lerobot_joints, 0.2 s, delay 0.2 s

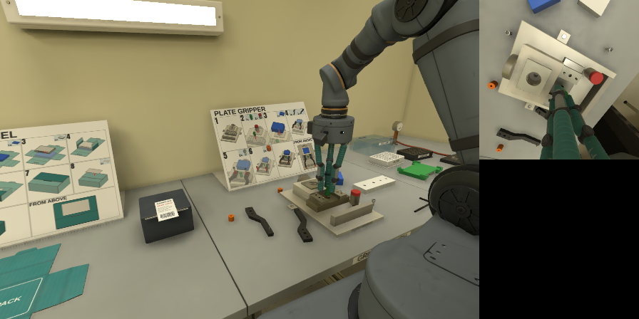R joints 78 -69 21 102 -18 66 -10, 439 -209 919, 0 0 -100, -30 -95 0, 19. Torso joints 683. Base. Camera -20 238 1222, 88 -34 -34, -38 -93 -4
{"j1.pos": 77.8, "j2.pos": -68.7, "j3.pos": 21.5, "j4.pos": 102.2, "j5.pos": -18.1, "j6.pos": 66.4, "j7.pos": -9.7, "grip.pos": 15, "t1.pos": 682.9, "forward.pos": 0.0, "left.pos": 0.0, "turn_left.pos": 0.0}

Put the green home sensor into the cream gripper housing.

{"j1.pos": 77.6, "j2.pos": -68.5, "j3.pos": 21.0, "j4.pos": 102.0, "j5.pos": -18.3, "j6.pos": 67.1, "j7.pos": -9.9, "grip.pos": 12, "t1.pos": 683.0, "forward.pos": 0.0, "left.pos": 0.0, "turn_left.pos": 0.0}
